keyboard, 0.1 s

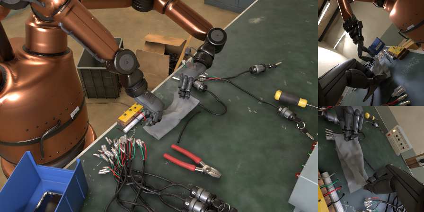R -59 696 679, -18 98 6, 92 19 -35, 0, tips 11 34 105, 16 43 106, 3 43 106, -10 38 102. L 42 706 795, -30 87 -40, 50 50 71, 0, tips 11 -33 105, 15 -44 106, 4 -42 106, -10 -38 102. Camera 755, -3 69 72, 100 5 0

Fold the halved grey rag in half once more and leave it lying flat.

R> a3 f3 w3 i1 j3
